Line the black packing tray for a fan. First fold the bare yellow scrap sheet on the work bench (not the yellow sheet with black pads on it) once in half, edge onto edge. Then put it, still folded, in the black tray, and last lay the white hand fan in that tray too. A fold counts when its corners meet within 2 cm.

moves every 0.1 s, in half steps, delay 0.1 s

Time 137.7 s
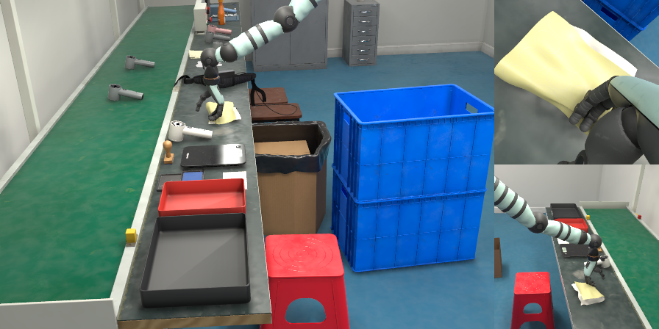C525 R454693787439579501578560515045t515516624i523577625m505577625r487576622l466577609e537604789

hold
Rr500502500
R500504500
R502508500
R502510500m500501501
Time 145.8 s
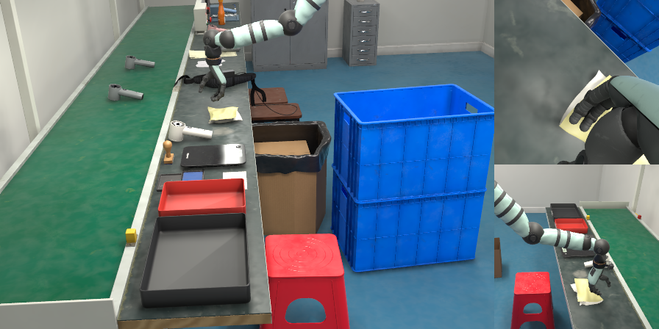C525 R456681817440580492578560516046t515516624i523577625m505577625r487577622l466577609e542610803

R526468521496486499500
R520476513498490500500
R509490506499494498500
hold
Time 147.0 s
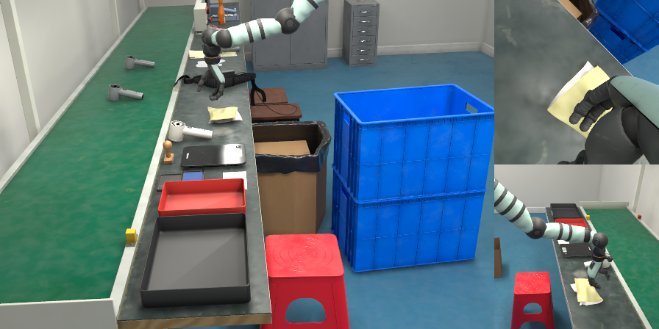C525 R453679806440580495578560518046t515516624i523577625m505577625r487577622l466577609e539607797

R497524427502506500500
R498522430502506500500
R502522441
R503524453500502500500
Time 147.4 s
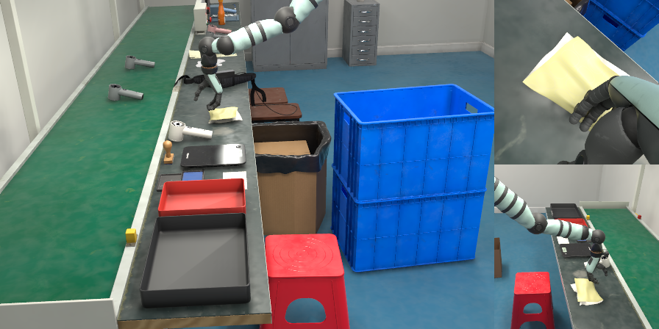C525 R452684791439579501578560516046t515516624i523577625m505577625r487577622l466577609e538605790

R504528476500502500500
R502526490
R504524499
R508520502
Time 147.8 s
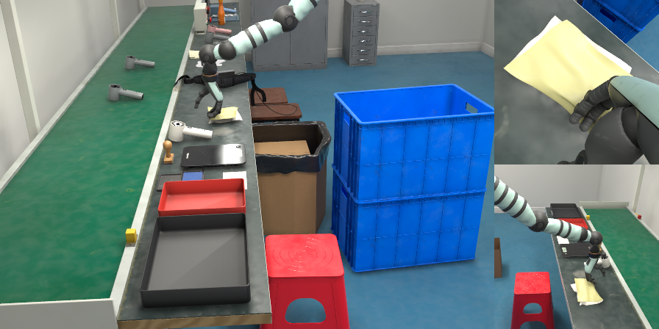C525 R453690786439579502578560516046t515516624i523577625m505577625r487577622l466577609e537603788

R508518502
R508518500
R506516501
R504514501
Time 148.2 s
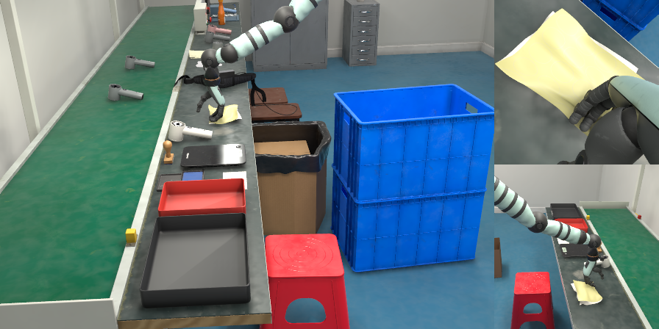C525 R455694786439579501578560516046t515516624i523577625m505577625r487577622l466577609e537604788

R500508500
R500504500
hold
Rm500502501
Rm500503501
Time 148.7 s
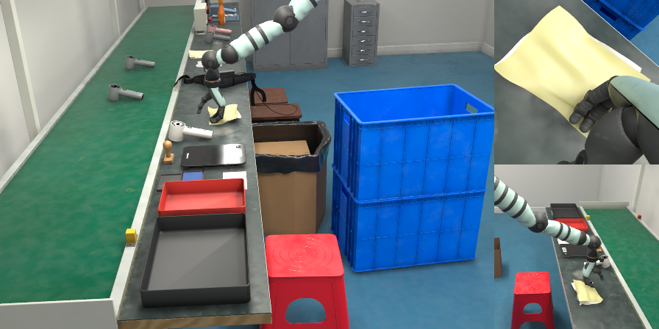C525 R455695786439580501579560516045t515516624i523577625m505575625r487577622l466577609e537603788

hold
R498500500500498502500
R498494500496490501500m500504501
R496488501492482498500
R495482503490478498500m500501500
R493476503490478500500m500499500
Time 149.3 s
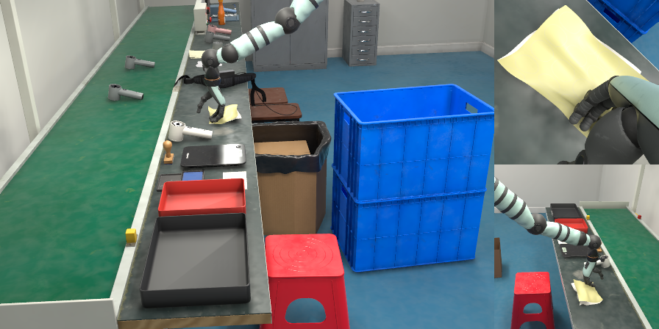C525 R455694786440580494578560519046t515516624i523577625m505578626r487577622l466577609e538606790

R498470508492482498500
R502464517494488499500
R516466535496498499500m500499500
R535476551498504500500
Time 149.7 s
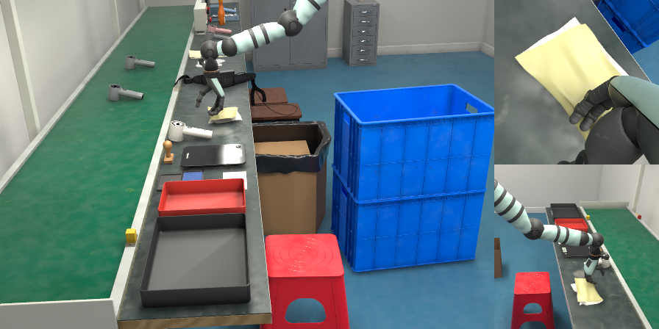C525 R454687787443580482575560526046t515516624i523577625m505578626r487577622l466577609e542610796

R546482558498508500500
R549486563500510500500
R550494565500512500500
R548500565500512500500
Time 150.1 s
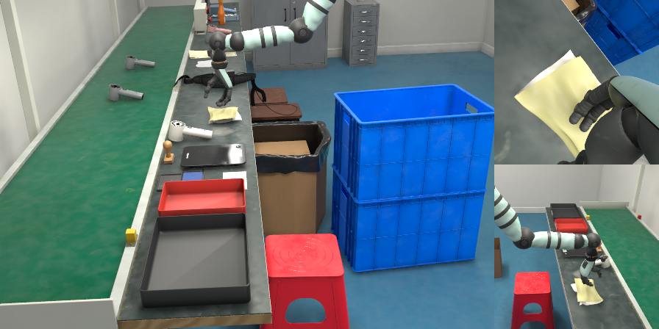C525 R463682799442580484577560521046t515516624i523577625m505577626r487577622l466577609e554618802

R541500553500512500500
R532500540500510500500
R515500522
R505502505
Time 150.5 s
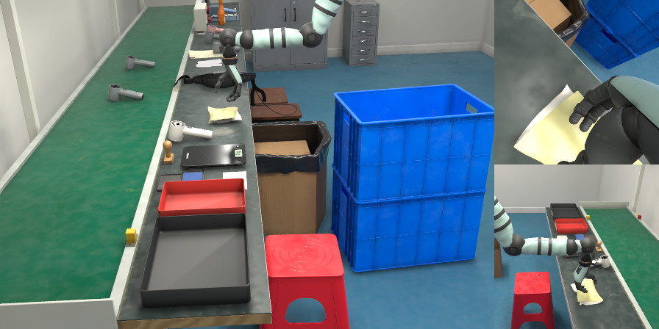C525 R472682812441580488578560515046t515516624i523577625m505577626r487577622l466577609e563623806

hold
hold
R501512488502498500500
R502526476500496500500
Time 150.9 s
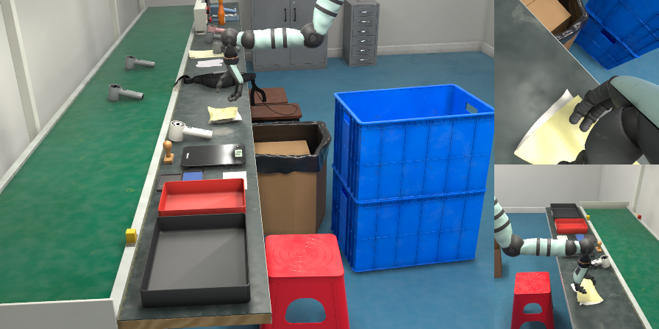C525 R473682812441580489578560515046t515516624i523577625m505577626r487577622l466577609e563624806

R504530474500494500500
R505526481
R503524495
R503520503
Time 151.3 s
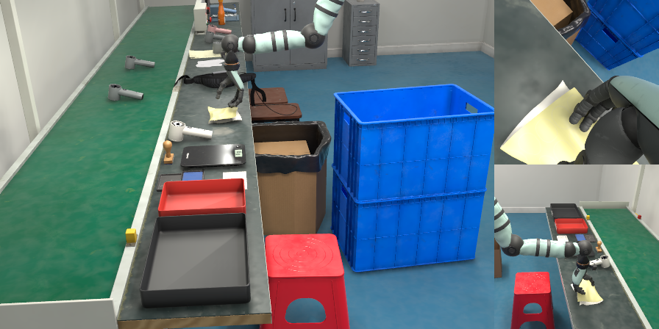C525 R474688808441580487578560517046t515516624i523577625m505577626r487577622l466577609e564624805

R502518509500502500500
R504518509e499498494
R502516509500502500500e499498496
R503516507
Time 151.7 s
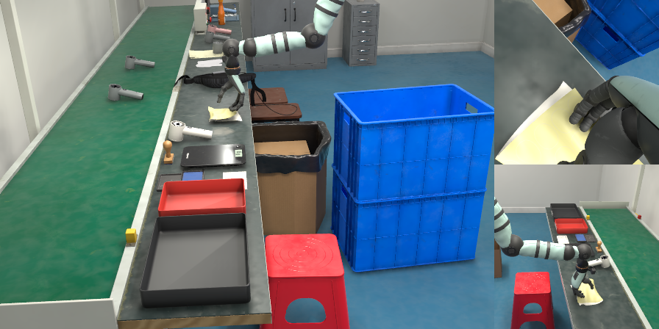C525 R474692809441580488578560516046t515516624i523577625m505577626r487577622l466577609e564624805

R501510506
hold
hold
hold
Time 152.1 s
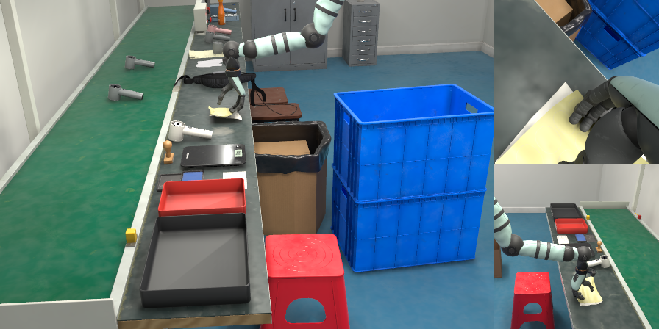C525 R474694810441580488578560516045t515516624i523577625m505577626r487577622l466577609e564624805

hold
hold
R500498500
R500484500
R498470500
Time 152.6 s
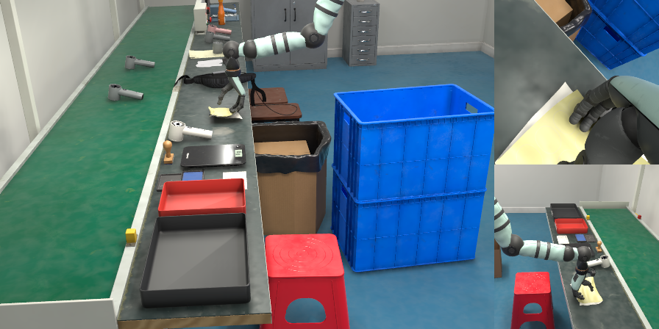C525 R474694810441580488578560516045t515516624i523577625m505577626r487577622l466577609e564624805

R496462499
R493462496
R483468484500498500500
R470476468500494500500
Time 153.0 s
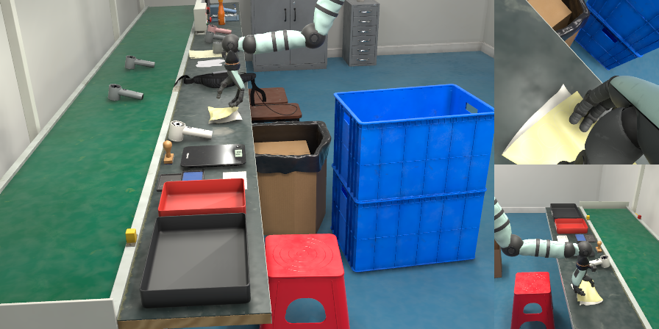C525 R474687810441580488578560516045t515516624i523577625m505577626r487577622l466577609e564624805

R457482455500492500500
R451488447500492500500
R451492447500490500500
R456500451500490500500
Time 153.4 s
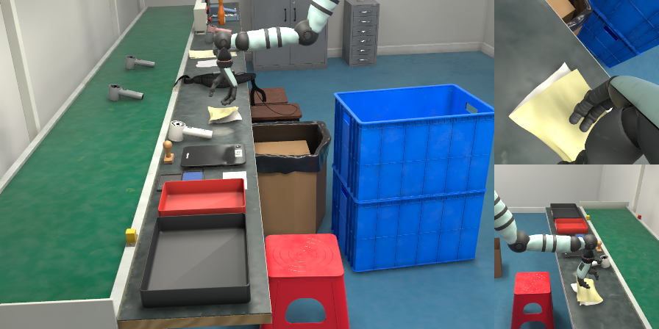C525 R465682800442580485577560520045t515516624i523577625m505577626r487577622l466577609e556620802

R463508458500494500500
R471512466500496500500
R486510480
R497504495500498500500
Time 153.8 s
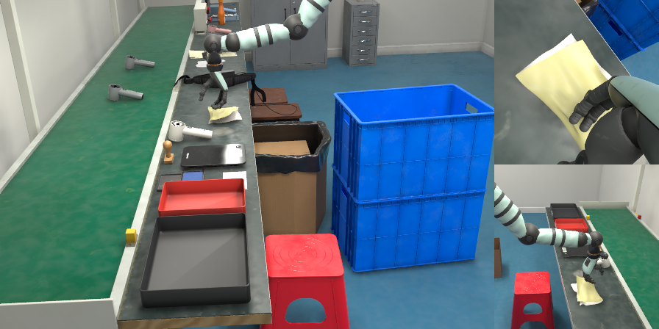C525 R457684791443580482576560524045t515516624i523577625m505577626r487577622l466577609e546613798

hold
hold
R497506495502506500500
R496514493506514501500
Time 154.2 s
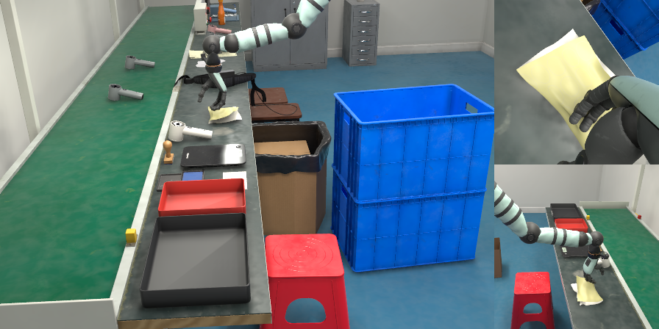C525 R456684790443580481576560525045t515516624i523577625m505577626r487577622l466577609e545612798

R496516489510518502500
R498520491512520503500
R500524492510520502500
R503522495508516502500
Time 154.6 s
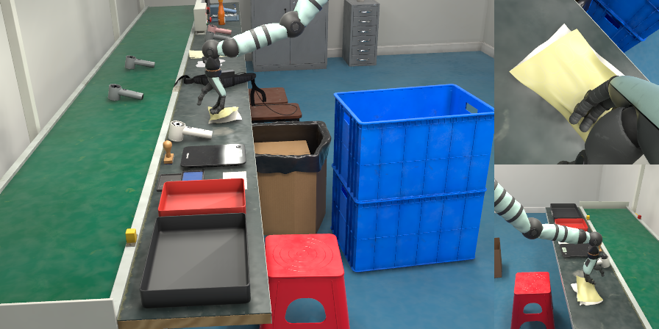C525 R455688789440580493578560519045t515516624i523577625m505577626r487577622l466577609e542609792

R507520496506510501500
R509520498
R508518500
R510518500
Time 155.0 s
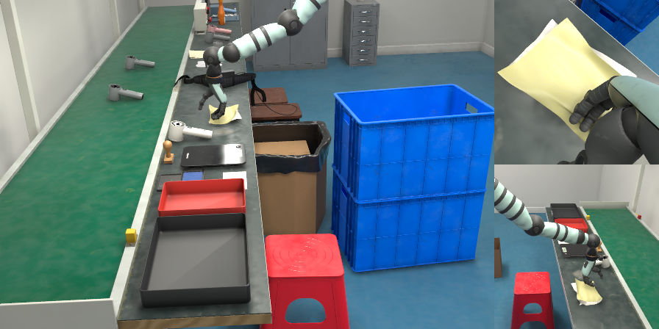C525 R457693788439579502578560515045t515516624i523577625m505577626r487577622l466577609e541607789

R512516501
R518510502
R522504501m500502500
R527502500
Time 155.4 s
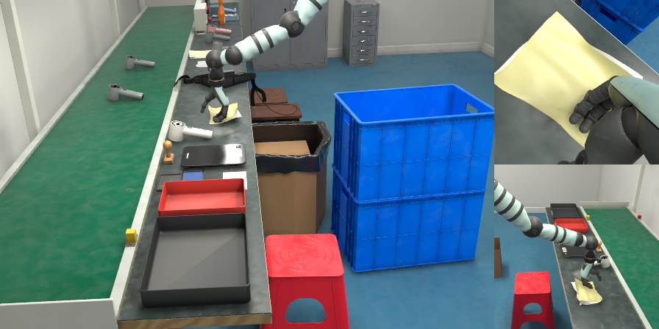C525 R459695788439579502578560515044t515516624i523577625m505575625r487577622l466577609e543610790

R523502499m500504500
hold
hold
Rm500505501
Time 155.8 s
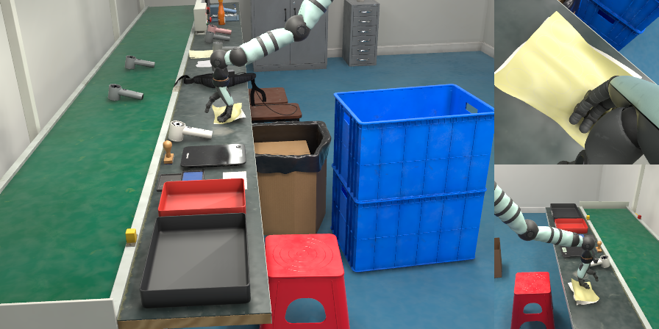C525 R463695788439579502578560515044t515516624i523577625m505575625r487577622l466577609e548613790

hold
R504498501m500505501
R504486501m500506501e502486500
R502470500e500466500
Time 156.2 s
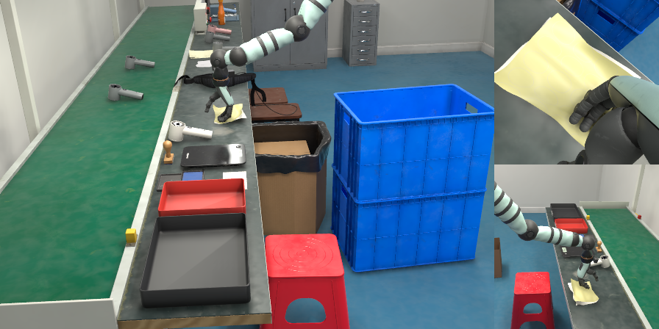C525 R463695788439579502578560515046t515516624i523577625m505577625r487577622l466577609e548613790

R496454499m500501500e500456500
R498450500m500497500e500458498
R500452500e500460498
R502462500e500460500
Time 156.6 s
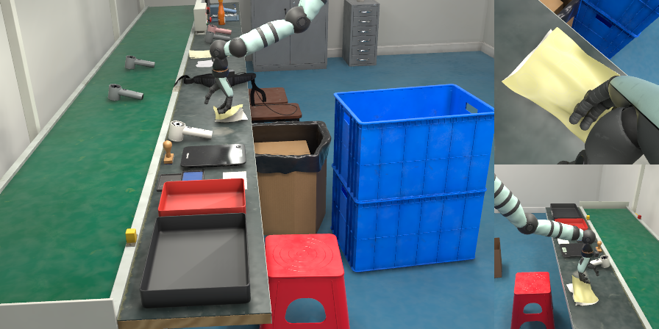C525 R463685788439579502578560515046t515516624i523577625m505579626r487577622l466577609e548605790

R500478500e500464502
hold
hold
hold
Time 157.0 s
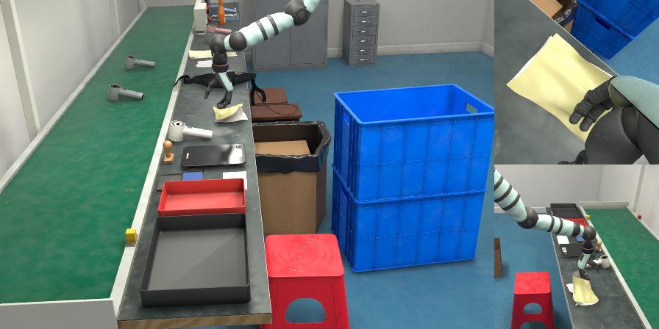C525 R463681788439579502578560515046t515516624i523577625m505577626r487577622l466577609e548598790

hold
R500498500
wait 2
R500502500501490502500t500499500i500502500m500501500r500502500l500502500
R500504500505480503500t500495500i500505500m500505500r500505500l499505500
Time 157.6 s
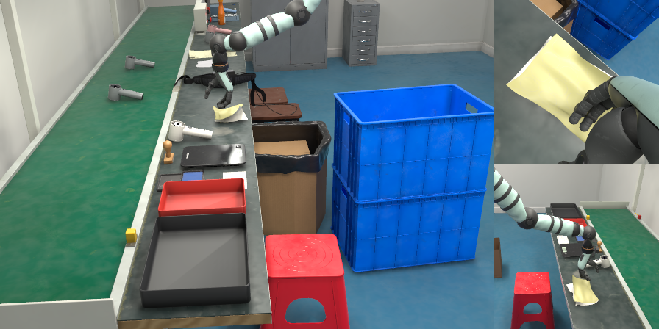C525 R463681788439579502578560515046t515516624i523577625m505577626r487577622l466577609e548598790

R502504500507472504500t500492500i501508500m500508500r499508500l499506500
R502504500509468504500t500489500i501510500m500510500r499510500l499507501
R505506503512466503500t500489500i501510500m500511500r499511500l499507500
R503504503512466503500t500489500i501510500m500511500r499511500l499507498
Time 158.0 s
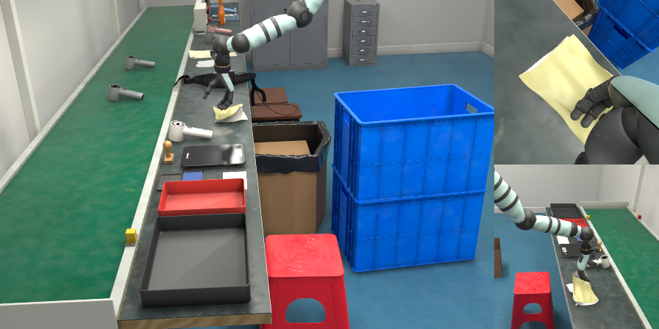C525 R463681788437578493572561533062t515508624i524586626m505585626r486586622l464585610e551600789

R505502505512468503500t500489500i501510500m500511500r499510500l498509497
R509504506512468503500t500489499i501509500m500510499r499509500
R509502504514468501500t501490499i501510499m500510500r499508500l498511495
R509502506516468500500m500507500r499507500l498509496
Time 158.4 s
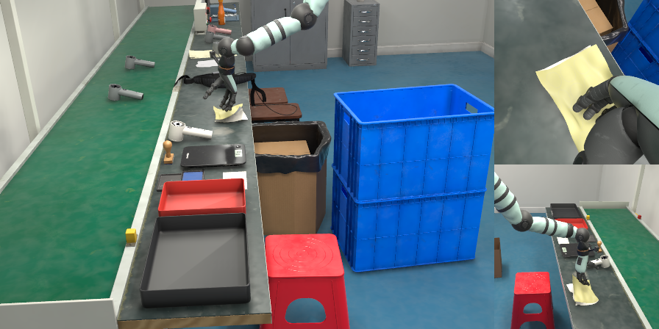C525 R465682789439577484559559555091t515494624i525600626m505600626r485600622l462593608e554602789

R511502507517468498500t500497499
R514502510517468498500
R516500510517468498500
R518502510517470496500
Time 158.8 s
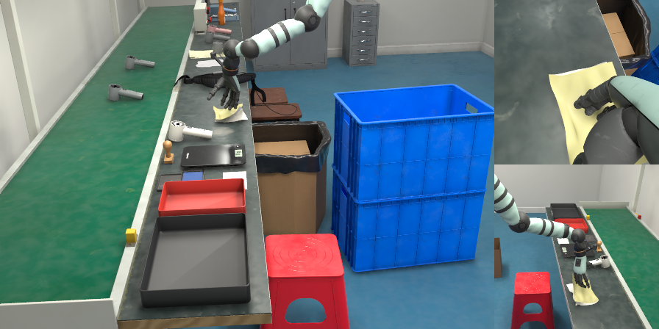C525 R467683790444580479543550575096t515488623i526604625m505607626r484607622l460602603e557604788

R518500510518470494500
R518500510518470494500
R522502513520472492500
R521500515520472492500
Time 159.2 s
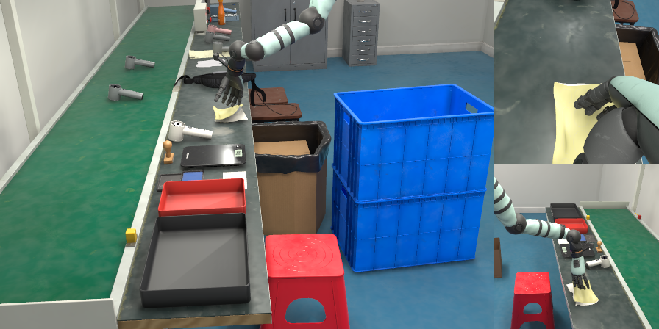C525 R472683793453585478525537589096t515488623i526604625m505607626r484607622l460602603e562606788

R520498513520472492500
R525500516521472491500
R525498514521474489500
R527498517522476487500
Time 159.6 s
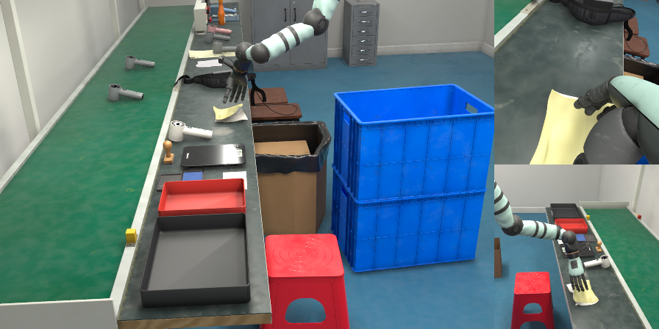C525 R477683796463591482507521597096t515488623i526604625m505607626r484607622l460602603e565608788

R529498517520476486500
R528498519520476486500
R523498516517480488500
R518498512514484491500
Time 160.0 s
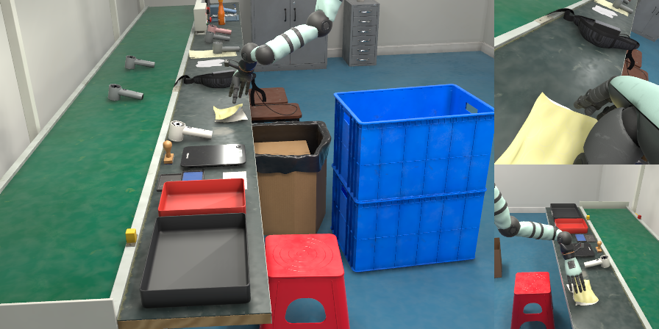C525 R484683801476597491489506599096t515488623i526604625m505607626r484607622l460602603e568609788

R511500507
R504500501502498499500
hold
hold
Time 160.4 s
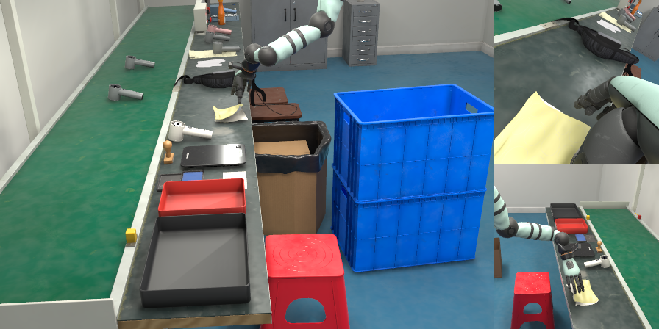C525 R487682802480598496482500598096t515488623i526604625m505607626r484607622l460602603e570610788

hold
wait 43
R489518493505504497500
R480534489507506496500
R480532487505506497500
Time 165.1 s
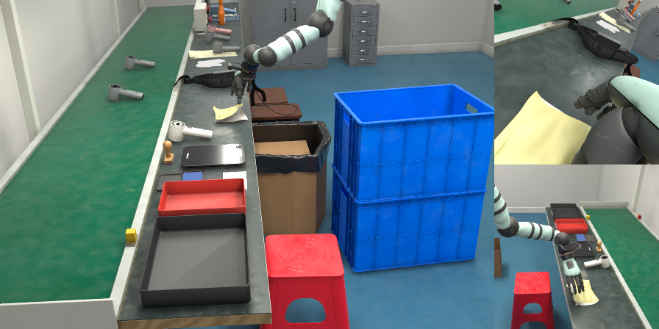C525 R486684802481598498483499599096t515488623i526604625m505607626r484607622l460602603e567609787

R496528499504504499500
R503524503
R505520505
R505520505
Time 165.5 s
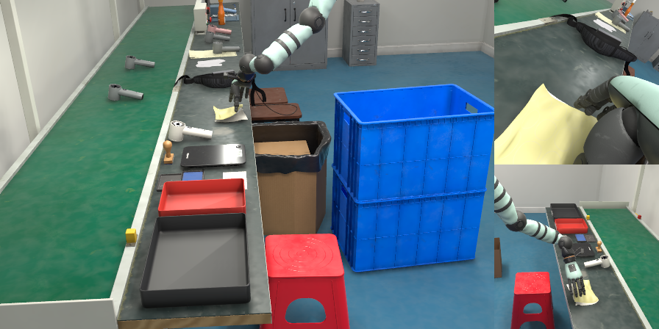C525 R484691801482598502486496599096t515488623i526604625m505607626r484607622l460602603e561605783

R507520506
R507518506
R508518508
R506520508
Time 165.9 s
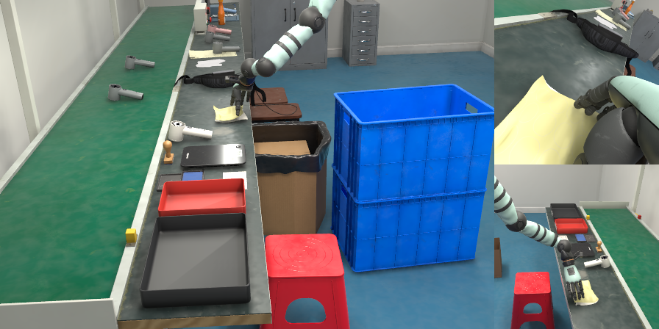C525 R485695802482598502486496599096t515488623i526604625m505607626r484607622l460602603e561605783

R507520506
R503510503
hold
hold
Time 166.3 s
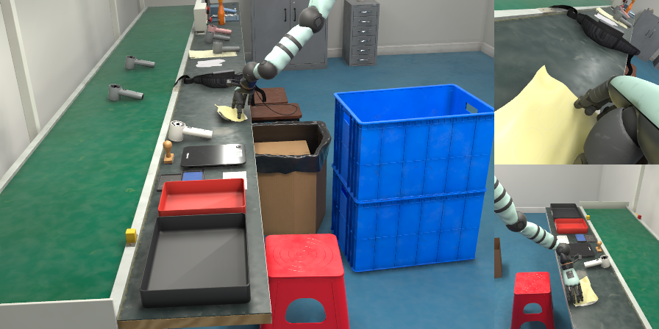C525 R486698803482598502486496599096t515488623i526604625m505607626r484607622l460602603e560605784

Ri500502499m500500499
hold
Ri500503499
hold
Ri500504499
Ri500501500
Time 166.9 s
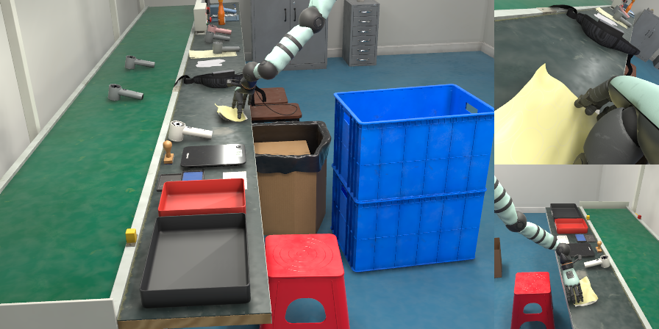C525 R486698803482598502486496599096t515488623i526606624m505607625r484607622l460602603e561605784

hold
Rt500501499i500499500
Rt500503500
Rt501504501m500500501
Rt501504501
hold
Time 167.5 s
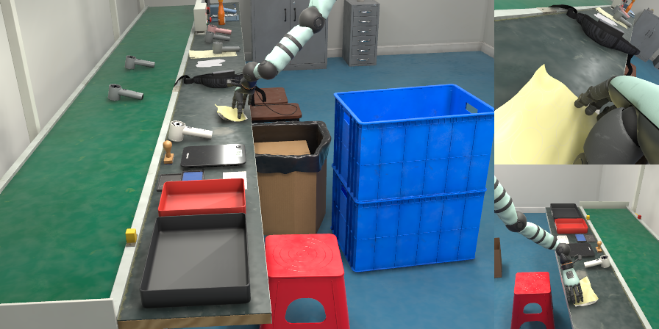C525 R486698803482598502486496599096t515490623i526605624m505607625r484607622l460602603e561605784

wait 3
Rm500500499
hold
hold
Rt499501500
hold
Rt499501501m500500501
hold
hold
Rt500499499
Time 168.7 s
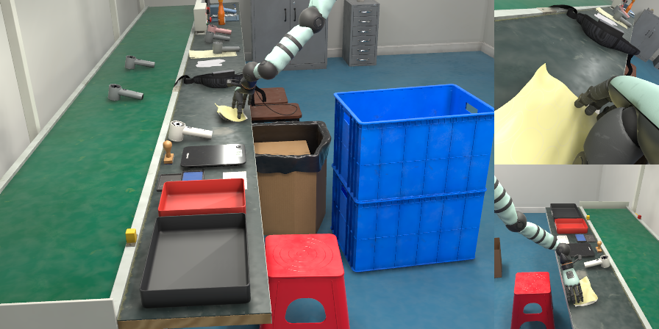C525 R486698803482598502486496599096t515493624i526605624m505607625r484607622l460602603e561605784

Rt500499499
hold
hold
Rt500500501m500500499
hold
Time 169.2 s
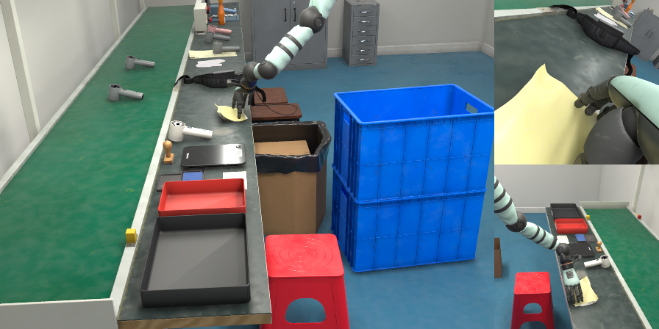C525 R486698803482598502486496599096t515493623i526605624m505606626r484607622l460602603e561605784

hold
Rt500500499
hold
hold
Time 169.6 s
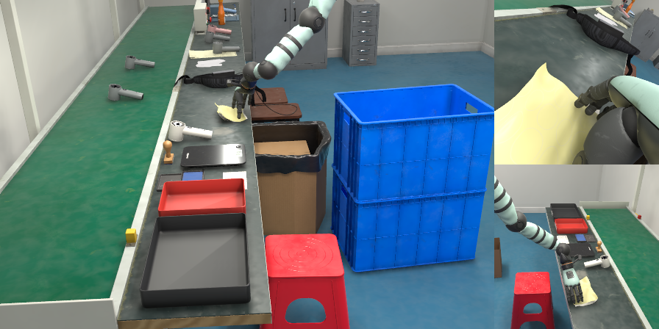C525 R486698804482598502486496599096t515493624i526605624m505606625r484607622l460602603e561605784

hold
Rt501500501m500500501
hold
hold
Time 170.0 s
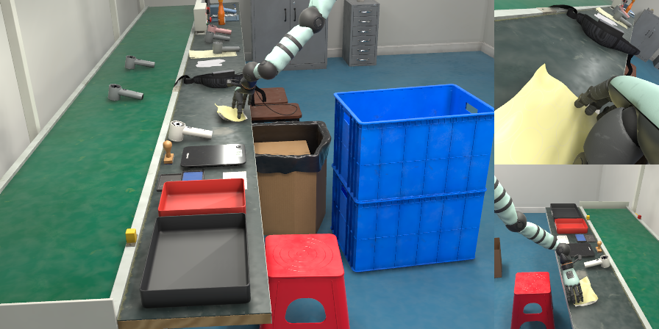C525 R486698804482598502486496599096t516492623i526605624m505607625r484607622l460602603e561605784

Rt500500499
hold
hold
hold
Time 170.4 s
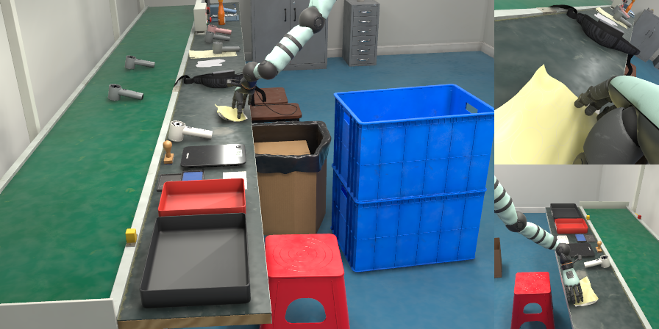C525 R486698803482598502486496599096t516492623i526605624m505606626r484607622l460602603e561605784

hold
Rm500500499
hold
Rt499500500
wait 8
R501504506
R502504511
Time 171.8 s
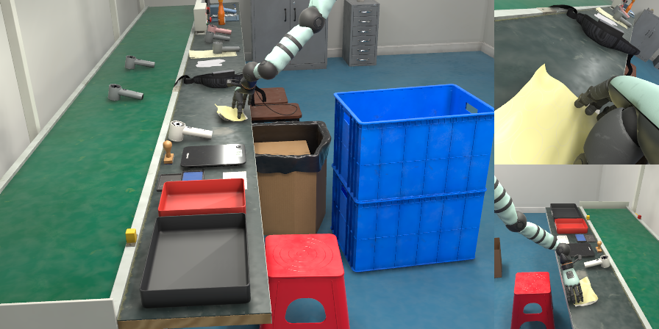C525 R486699804482598502486496599096t515492623i526605624m505606625r484607622l460602603e561605784

R503504515
R502502517m500500501
R502502519t500501501
R502502517
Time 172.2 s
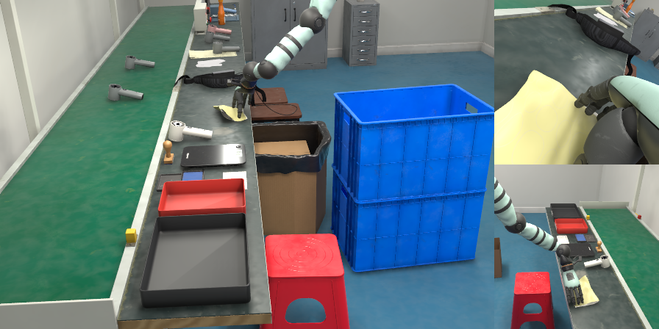C525 R487699807482598502486496599096t515491622i526605624m505606625r484607622l460602603e561606786

R502500517
R502500517
R502500511
hold
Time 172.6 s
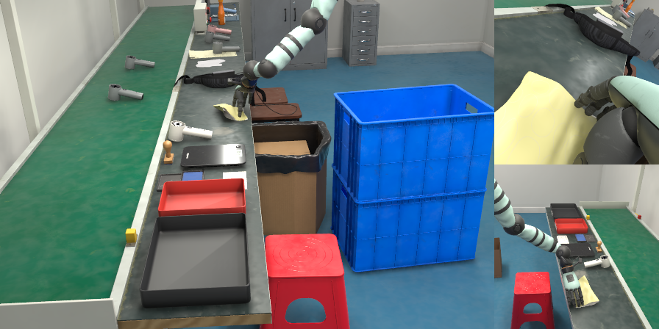C525 R487699810482598501486496599096t515491623i526605624m505606626r484607622l460602603e563607788

hold
hold
Rm500501500
R502502500
hold
hold
hold
Rm500501499
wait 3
Rm500499500
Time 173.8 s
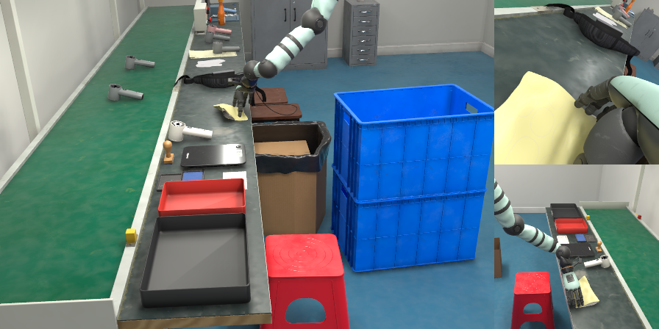C525 R487699810482598501486496599096t516491623i526605624m505607625r484607622l460602603e563607788

hold
Rm500499501
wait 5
Rm500499500
hold
hold
Rt499501500
hold
hold
hold
hold
Rt499500500
Rm500498500
hold
hold
Rm500499500
Ri500501500
hold
R500498500
R500488500
R500476500
